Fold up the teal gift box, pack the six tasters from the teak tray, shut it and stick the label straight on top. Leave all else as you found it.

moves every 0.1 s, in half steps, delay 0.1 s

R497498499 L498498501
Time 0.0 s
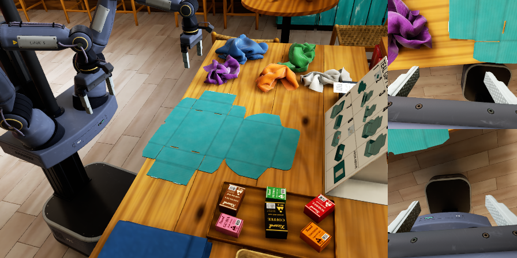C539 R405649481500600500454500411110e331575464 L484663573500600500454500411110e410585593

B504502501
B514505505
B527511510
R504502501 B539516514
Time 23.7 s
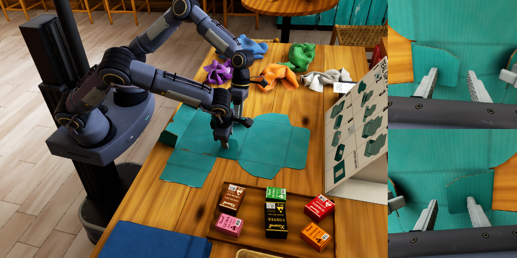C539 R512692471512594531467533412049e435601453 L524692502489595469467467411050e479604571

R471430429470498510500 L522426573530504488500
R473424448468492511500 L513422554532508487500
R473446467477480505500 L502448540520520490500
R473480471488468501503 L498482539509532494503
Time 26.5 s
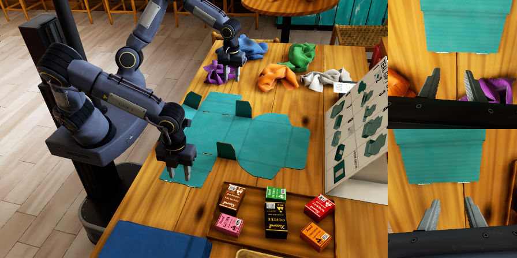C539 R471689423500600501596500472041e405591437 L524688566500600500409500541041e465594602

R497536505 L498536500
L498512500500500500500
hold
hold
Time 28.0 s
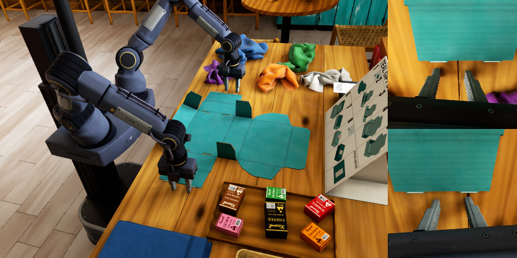C539 R471701424500600500596500473041e410595435 L524701565500600500410500543041e470598601

R506502519498498490500 L492500483496500491500
R508498517494500479500 L496496489492500481500
R507494513491500469500 L496494491488500472500
R507492515490500463500 L498492488485500466500
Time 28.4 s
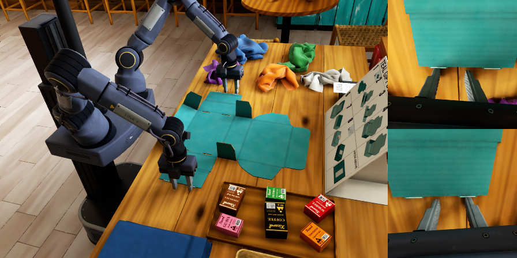C539 R472700425507600496596493474042e408592437 L523700563507600498410507543041e468596601

R507490515490500463500 L499490488484500464500
R505488513493508469500 L498488488484494473500
R502486510499516476500 L496486489484486481500
R502482512505520485500 L492482489488478490500
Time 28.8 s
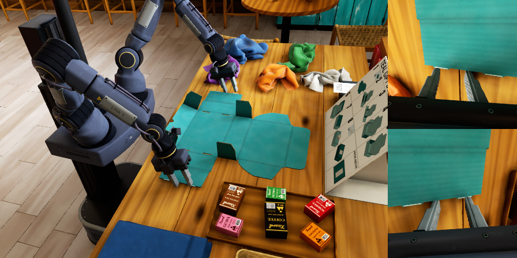C539 R473698427530595488591468473042e401587441 L523698562530595489414532539041e460590602

R504480518508520490500 L489478486489478498500
R505468523 L489466478
R510454530504500497500 L486454472494500501500
R512442538 L485446466
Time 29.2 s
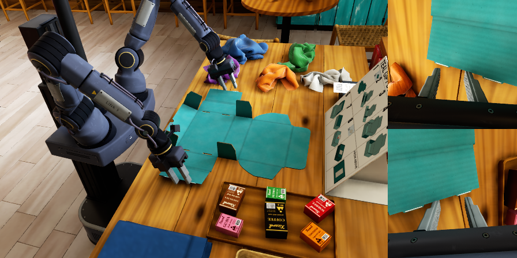C539 R473694427534593485585463462041e398584444 L523694562535593489411537526040e455586601

R511444541 L485452466496502501500
R506464529504500499500 L489468476
R501486512 L494486489
hold
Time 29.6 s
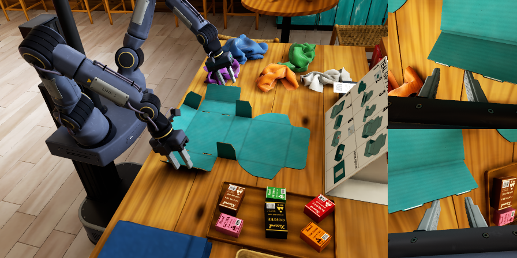C539 R475683433535593486585462464041e393581447 L521684557535593488411538528040e449583602

hold
R509478523 L491482475
R517458543 L484464454
R525452558 L479454437
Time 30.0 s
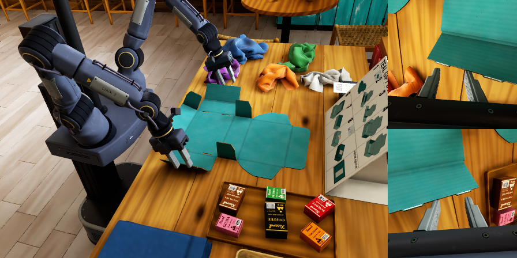C539 R475682434535593487585463463041e392581448 L520683555535593488411537527040e449583602

R526460566 L475456430
R529472571 L470466427
R529482571 L469478431
R527490572 L469488431
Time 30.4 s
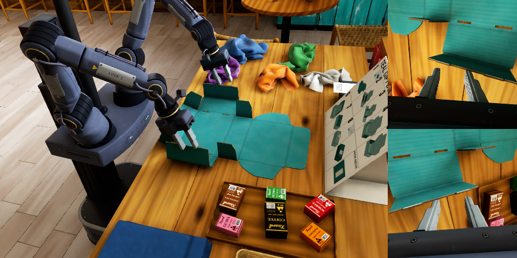C539 R481674447535593487585463463041e393579451 L515674541535593487411537527040e447581598

R523496569 L474496434
R521498563 L478500435
R520498555 L482500443
R511498534 L486500464
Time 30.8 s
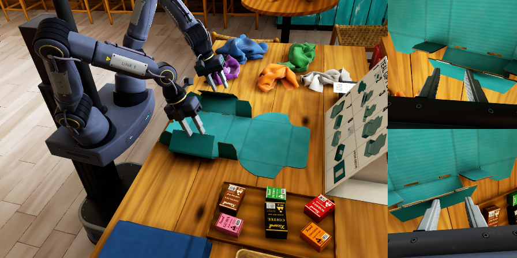C539 R486673461535593487585463463041e399579455 L510673527535593487411537527041e451581592

hold
R498498502
hold
hold
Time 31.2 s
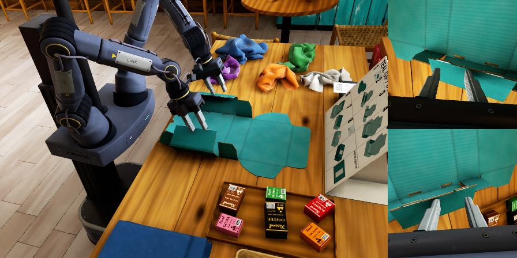C539 R488673465535593487585463463041e401580456 L509673522535593487411537527040e452582589

R490496473 L506496521
R480494443 L514492546
R469490421501498506500 L518488566500502502500
R463488414503496514500 L522486577504504507500
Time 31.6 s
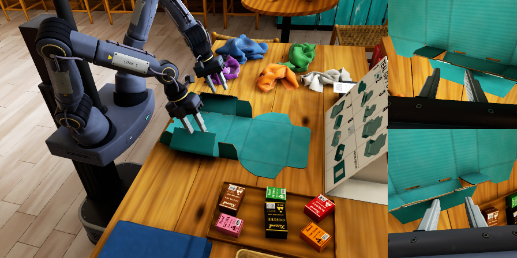C539 R486672460535593487585463463041e398579454 L510672527535593487411537527040e451581592

R464476416507494523500 L526484583507506513500
R468464433508494529500 L527478578510506518500
R473450479510496529500 L520464557511504524500
R476448530509498525504 L509454525512502528510e531514500
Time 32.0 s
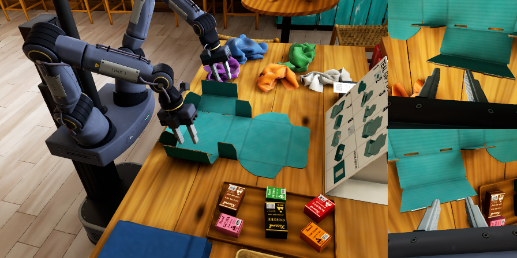C539 R479667443521597492591478465041e394580449 L515669543526596490410528532041e448581599

R472468569505498515500 L495460485510502527500
R464496591499500504508 L482478453508500521523
R464510600498500498500 L473496428507500513500
R468510592499500496512 L471512418504500507526
